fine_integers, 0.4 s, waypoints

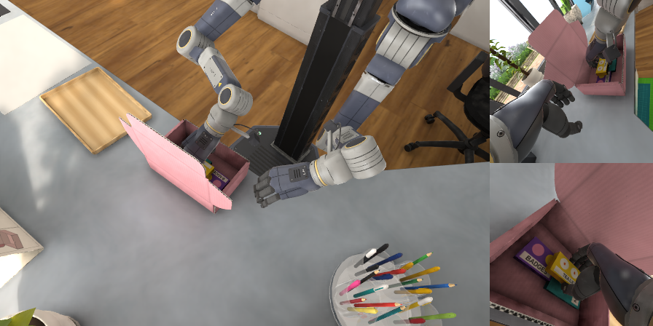R 510 -52 790, 3 -25 -97, 99 10 0, 38, tips 15 20 124, 21 74 125, 4 74 125, -12 74 122, -27 71 109. L 478 187 901, 10 -10 -99, -69 71 -14, 45, tips 15 -17 125, 21 -77 126, 4 -77 125, -12 -77 121, -28 -79 109. Base. Camera 808 282 1554, -45 -26 -86, -65 75 11
50977,-5185,79021,19680,21839,-2523,3849,1464,2035,12431,2108,7376,12543,392,7392,12534,-1233,7355,12175,-2722,7065,10880,47766,18710,90098,-11658,28527,-2004,4491,1488,-1680,12460,2100,-7666,12562,407,-7677,12524,-1235,-7749,12115,-2786,-7920,10936,0,0,0

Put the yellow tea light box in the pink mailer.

51038,-5133,78241,19673,21844,-2522,2403,1482,5143,11431,2012,5652,12134,453,6448,12314,-1179,6799,12110,-2727,7047,10879,47777,18717,90093,-11655,28523,-1990,4504,1475,-1721,12490,2106,-7718,12547,403,-7671,12528,-1238,-7730,12112,-2798,-7922,10934,-8,7,0
